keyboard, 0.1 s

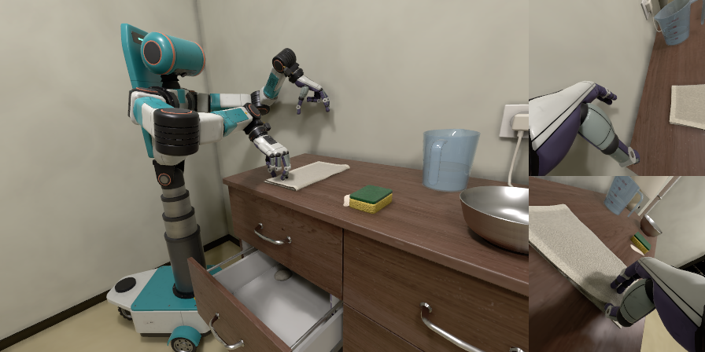R 28 255 816, 2 100 -1, 75 -2 -67, 28, tips 15 25 122, 24 69 123, 6 68 123, -9 31 78, -18 32 70. L 191 72 1061, 0 100 0, -100 0 7, 93, tips 15 10 122, 23 -103 119, 6 -105 123, -9 -31 78, -18 -32 70. Camera 1097, -2 30 95, 100 8 0

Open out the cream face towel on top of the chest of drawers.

R> r1 s1 x7 index 0 -1 0 middle 0 -2 0
